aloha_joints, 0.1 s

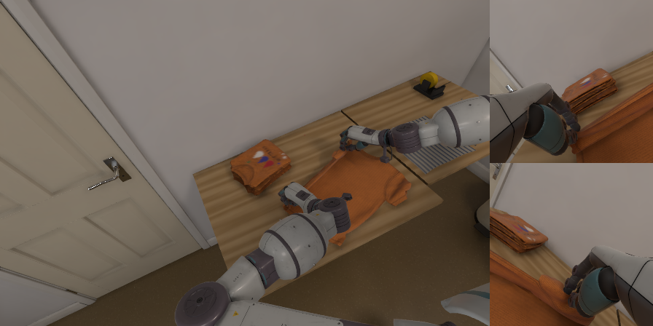R joints 105 42 -109 106 9 -37 86, 780 -35 885, 33 17 -93, 83 42 38, 0, tips 16 55 151, 34 63 153, 5 71 156. L joints 80 60 -90 127 1 -90 104, 636 281 865, 33 17 -93, -83 -42 -37, 0, tips 22 -55 151, 34 -67 154, 6 -65 153. Torso joints 481. Base. Camera 168 459 1734, 64 -6 -77, -28 -95 -16
[1.393, 1.044, -1.567, 2.220, 0.021, -1.578, 1.819, 0.00, 0.022, -0.055, 0.151, 0.034, -0.067, 0.154, 0.006, -0.065, 0.153, 1.824, 0.726, -1.906, 1.846, 0.163, -0.654, 1.501, 0.00, 0.016, 0.055, 0.151, 0.034, 0.063, 0.153, 0.005, 0.071, 0.156, 0.481, 0.000, 0.000, 0.000]

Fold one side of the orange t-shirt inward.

[1.366, 1.034, -1.587, 2.234, -0.059, -1.614, 1.841, 0.00, 0.026, -0.082, 0.137, 0.029, -0.047, 0.144, 0.007, -0.057, 0.149, 1.755, 0.762, -1.865, 1.875, 0.048, -0.666, 1.540, 0.00, 0.025, 0.084, 0.137, 0.029, 0.046, 0.144, 0.006, 0.056, 0.148, 0.481, 0.000, 0.000, 0.000]
